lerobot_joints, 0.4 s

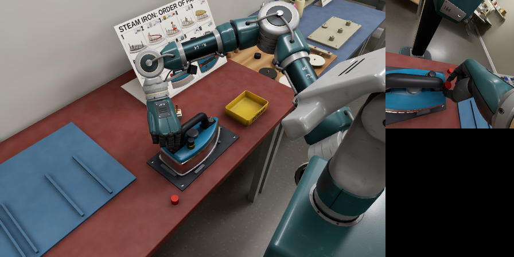R joints 119 37 -120 94 -31 83 79, 443 -86 106, 0 0 -100, -80 60 0, 8, tips 15 29 125, 16 60 126, 6 44 69, -10 40 61, -21 40 55. Torso joints 556. Base. Camera 113 308 707, 38 -57 -72, -83 -56 0
{"j1.pos": 119.0, "j2.pos": 37.3, "j3.pos": -120.2, "j4.pos": 94.2, "j5.pos": -30.6, "j6.pos": 82.9, "j7.pos": 79.1, "grip.pos": 8, "thumb_x.pos": 14.8, "thumb_y.pos": 28.9, "thumb_z.pos": 124.6, "index_x.pos": 15.9, "index_y.pos": 60.1, "index_z.pos": 125.8, "middle_x.pos": 6.3, "middle_y.pos": 43.8, "middle_z.pos": 68.8, "ring_x.pos": -9.9, "ring_y.pos": 40.2, "ring_z.pos": 60.8, "little_x.pos": -21.1, "little_y.pos": 39.5, "little_z.pos": 55.2, "t1.pos": 555.7, "forward.pos": 0.0, "left.pos": 0.0, "turn_left.pos": 0.0}

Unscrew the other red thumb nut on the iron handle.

{"j1.pos": 117.2, "j2.pos": 34.4, "j3.pos": -118.3, "j4.pos": 91.6, "j5.pos": -32.1, "j6.pos": 89.7, "j7.pos": 70.8, "grip.pos": 0, "thumb_x.pos": 15.8, "thumb_y.pos": 35.4, "thumb_z.pos": 123.3, "index_x.pos": 16.7, "index_y.pos": 54.6, "index_z.pos": 124.2, "middle_x.pos": 6.3, "middle_y.pos": 43.8, "middle_z.pos": 66.8, "ring_x.pos": -9.9, "ring_y.pos": 41.2, "ring_z.pos": 59.8, "little_x.pos": -21.1, "little_y.pos": 40.5, "little_z.pos": 54.2, "t1.pos": 555.7, "forward.pos": 0.1, "left.pos": 0.0, "turn_left.pos": 0.0}
